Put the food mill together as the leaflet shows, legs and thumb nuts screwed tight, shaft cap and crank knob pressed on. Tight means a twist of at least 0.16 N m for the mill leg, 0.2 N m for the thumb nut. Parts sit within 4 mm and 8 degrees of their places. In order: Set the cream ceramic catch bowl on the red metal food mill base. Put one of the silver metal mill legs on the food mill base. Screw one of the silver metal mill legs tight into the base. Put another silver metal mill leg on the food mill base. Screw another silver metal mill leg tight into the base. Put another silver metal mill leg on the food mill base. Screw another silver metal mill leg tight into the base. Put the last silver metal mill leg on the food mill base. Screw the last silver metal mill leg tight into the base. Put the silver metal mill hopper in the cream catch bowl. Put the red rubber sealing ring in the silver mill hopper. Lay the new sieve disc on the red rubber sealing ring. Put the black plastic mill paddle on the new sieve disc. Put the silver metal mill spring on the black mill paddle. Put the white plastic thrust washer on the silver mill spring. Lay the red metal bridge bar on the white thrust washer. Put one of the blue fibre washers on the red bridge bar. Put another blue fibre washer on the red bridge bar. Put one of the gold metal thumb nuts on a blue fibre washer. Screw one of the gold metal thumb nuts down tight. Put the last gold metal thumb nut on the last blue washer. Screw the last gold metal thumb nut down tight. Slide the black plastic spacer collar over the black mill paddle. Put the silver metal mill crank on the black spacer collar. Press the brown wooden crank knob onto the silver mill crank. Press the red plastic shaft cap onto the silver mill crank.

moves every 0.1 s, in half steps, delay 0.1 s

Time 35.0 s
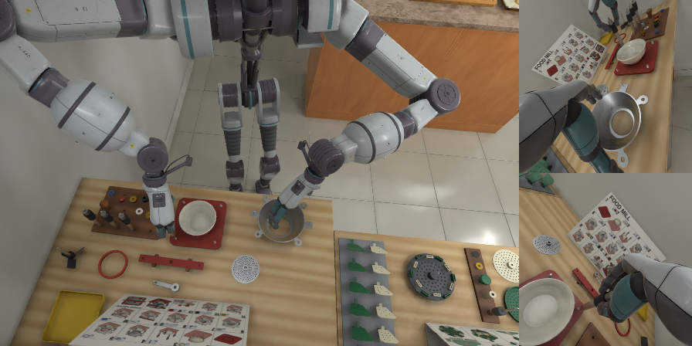C560 R434736335483599497516500401016t522537653i533575654m509573654e359606398 L538748355512599495576494565119t522528643i530356644m506356646e653688428

R498508499
R498522493498500499500
R499532491
R500528494
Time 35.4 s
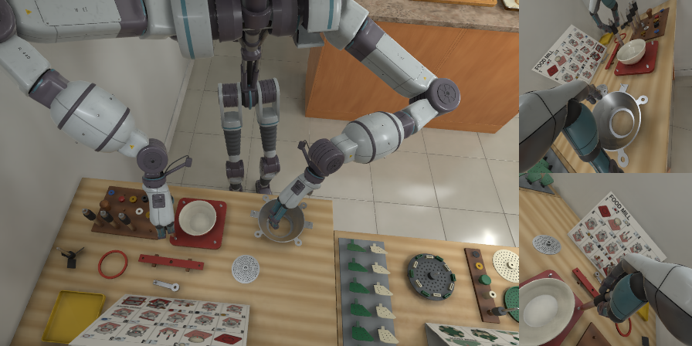C560 R433739335484599497516499401016t522537653i533575654m509573654e359609396 L538748355512599495576494565119t522528643i530356644m506356646e653688428

R499516497
R500506500
hold
hold
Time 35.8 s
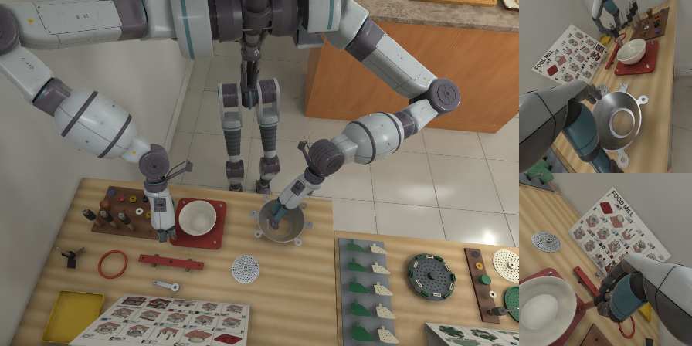C560 R433742334484599497516499401016t522537653i533575654m509573654e359611395 L538748355512599495576494565119t522528643i530356644m506356646e653688428

hold
hold
R500504500501500498500
R502508501t499513496i500495498
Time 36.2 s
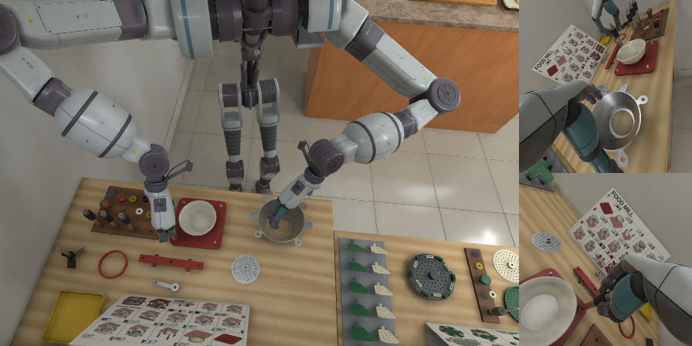C560 R433742334484599497516499401016t522537653i533575654m509573654e359611396 L538748355512599495576494565119t522528643i530356644m506356646e653688428

R502510501
R502510501
R500510500
R500512500
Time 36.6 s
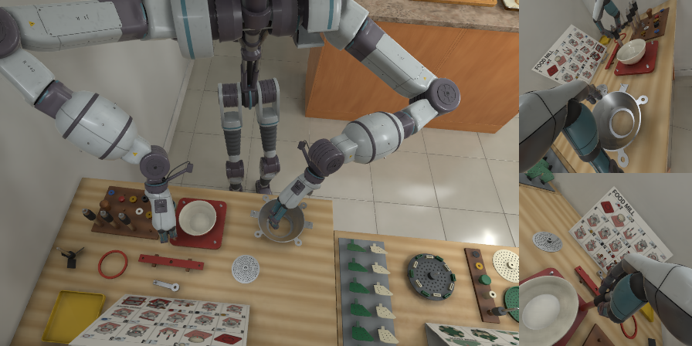C560 R434744334484599497516499401016t521537653i534574654m509573654e359613394 L538748355512599495576494565119t522528643i530356644m506356646e653688428

R500510500
R499512502
R500498500i499498500
hold
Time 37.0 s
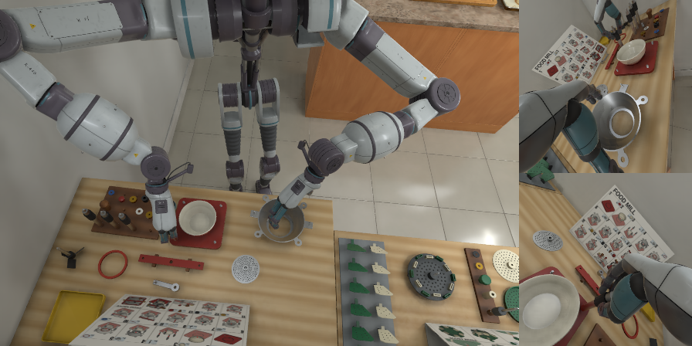C560 R433745335484599497516499401016t521537653i534573654m509573654e359614394 L538748355512599495576494565119t522528643i530356644m506356646e653688429

hold
hold
R501500498
hold
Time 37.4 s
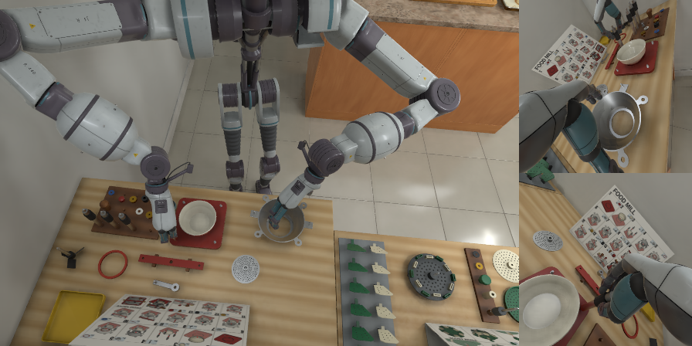C560 R433745334485599497516499401016t521537653i534574654m509573654e359614394 L538748355512599495576494565119t522528643i530356644m506356646e653688428

R501500498502516501500t501512497m500493497
R501500498501556503500i500498499
R501500498503594503500t501511498m500494498e573506417
R501502496503612503500t500510498
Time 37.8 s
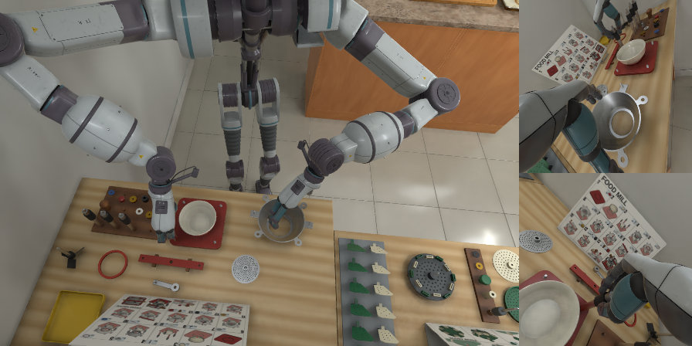C560 R433745334485599503482500402016t521537653i534574654m509573654e365615387 L538748355512599495576494565119t522528643i530356644m506356646e653688428

R501502496502616505500
R501502498502616505500t500509498i499499500
R501502498503616503500t501508498m499495498
R499502497503616503500t501507498
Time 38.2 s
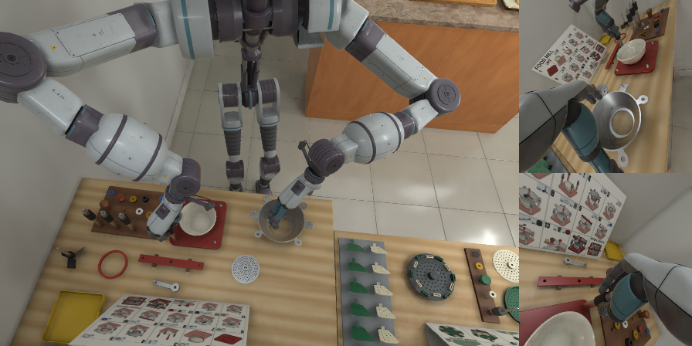C560 R433745334492599514417501444016t520537653i534575654m509574655e379618373 L538748355512599495576494565119t522528643i530356644m506356646e653688428

R499502497503616503500t501506499i500499500
R501500498503614503500m500495498
R501500498504598501500t501507499m500494498
R503500499504558501500i500498499
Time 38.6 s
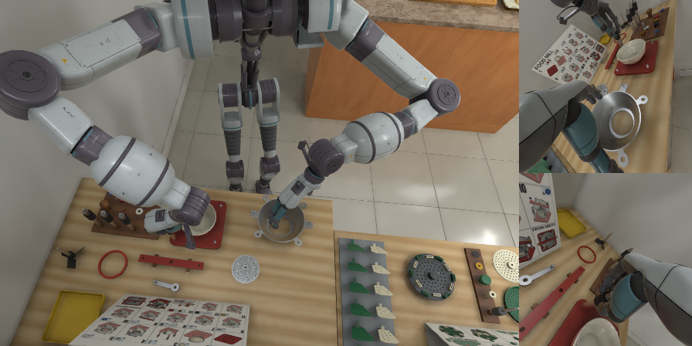C560 R433745334503599517401501516016t521538653i534575655m508574655e384623368 L538748355512599495576494565119t522528643i530356644m506356646e653688428

R503500499t501505499m500494498
Rt501503499i499498499m500495498
R503500499500500500500t500502499
hold
